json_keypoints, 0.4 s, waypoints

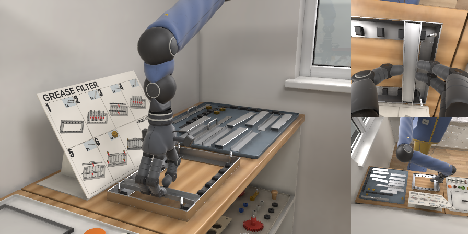R 596 236 34, 0 0 -100, -11 99 0, 26, tips 0 -24 159, 15 24 160, -15 24 160. Base. Camera 56 973 488, 54 -80 -28, -83 -56 -1
{"arm": {"points": [595.9, 235.5, 153.6, 598.9, 212.7, 33.6, 594.0, 258.5, 33.6], "thumb": [0.0, -24.2, 158.8], "index": [15.2, 24.3, 160.0], "middle": [-15.2, 24.3, 160.0]}, "base": [0.0, 0.0, 0.000]}

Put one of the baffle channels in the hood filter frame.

{"arm": {"points": [595.6, 235.4, 143.7, 598.0, 220.0, 23.7, 594.6, 251.0, 23.7], "thumb": [0.0, -12.1, 151.9], "index": [15.2, 13.9, 155.1], "middle": [-15.2, 13.8, 155.0]}}
